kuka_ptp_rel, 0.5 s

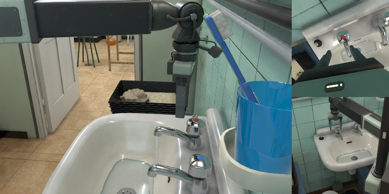R joints -62 232 0 -90 25, 404 663 172, 0 0 -100, 60 -80 0, 72. Torso joints 728. Camera 879 150 508, -72 57 -40, 62 78 0

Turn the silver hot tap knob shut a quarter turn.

PTP_REL {A1 2.69, A2 29.4, A3 0.44, A4 -0.32, A5 -6.40}
